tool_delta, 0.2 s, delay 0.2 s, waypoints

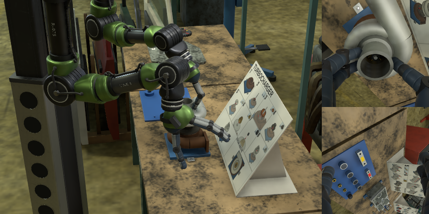R 100 807 1235, 61 76 -24, 78 -63 -3, 126, tips 0 -75 146, 12 74 147, -12 74 147. L 69 857 1601, -1 100 -3, 86 -1 -51, 41, tips 0 30 145, 12 -28 146, -12 -28 146. Base. Camera 1028, -1 48 88, 100 2 0

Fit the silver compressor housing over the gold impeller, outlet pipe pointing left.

R500500499500500500500i500500500m500500500 L500500497500500500501t500502500i500498500m500498500 B500500500
